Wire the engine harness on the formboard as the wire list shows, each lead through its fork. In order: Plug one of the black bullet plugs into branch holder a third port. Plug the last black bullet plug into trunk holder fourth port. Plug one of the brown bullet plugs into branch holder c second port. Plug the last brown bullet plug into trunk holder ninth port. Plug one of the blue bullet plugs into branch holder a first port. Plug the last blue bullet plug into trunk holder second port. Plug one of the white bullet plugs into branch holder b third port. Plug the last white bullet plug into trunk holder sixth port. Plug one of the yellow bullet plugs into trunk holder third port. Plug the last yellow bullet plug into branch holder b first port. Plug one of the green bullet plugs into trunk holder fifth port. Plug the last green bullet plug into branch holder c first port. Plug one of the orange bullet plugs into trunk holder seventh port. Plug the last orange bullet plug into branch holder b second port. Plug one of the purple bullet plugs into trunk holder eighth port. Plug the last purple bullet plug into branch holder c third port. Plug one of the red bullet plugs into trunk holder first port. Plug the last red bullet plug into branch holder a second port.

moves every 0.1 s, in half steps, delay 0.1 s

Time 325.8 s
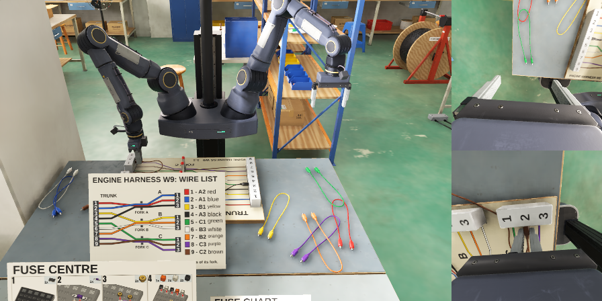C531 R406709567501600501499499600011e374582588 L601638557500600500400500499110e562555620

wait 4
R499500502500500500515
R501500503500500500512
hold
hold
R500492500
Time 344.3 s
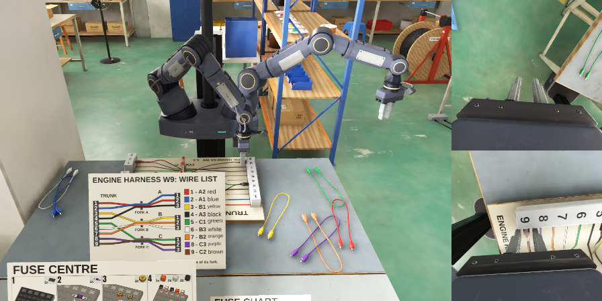C531 R519707565499600500500500400023e473585568 L671664582500600500408500462023e597586600

R476414493
R456408488500504500500
R424424475500510500500
R398454468500514500500
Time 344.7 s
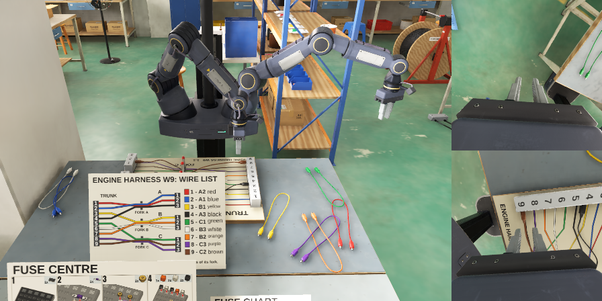C531 R510690562500600499496499400023e458573571 L671664582500600500408500462023e597586600

R384478460500514500500
R382494459502514501500
R380500458501516503500
R384500460499516502500
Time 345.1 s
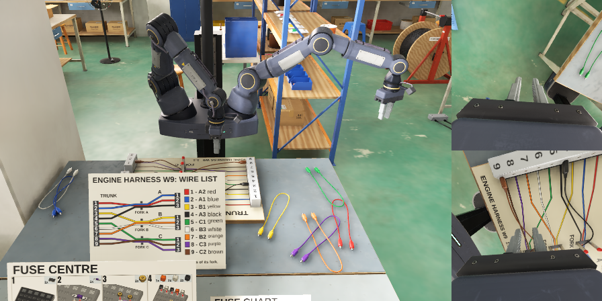C531 R486688553500600500485500401023e440568571 L671664581500600500408500462023e597586600

R381498461500516500500
R379500460500516500500
R379502460500516500500
R380502458499516502500
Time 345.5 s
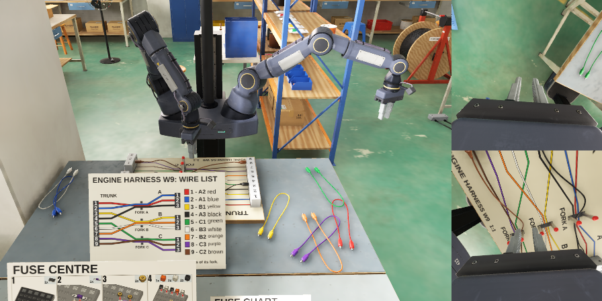C531 R464688545500600500475500403023e427567572 L671664582500600500408500462023e597586600

R381500456499516502500
R377498456500516500500
R380500458500516500500
R379500457499516502500
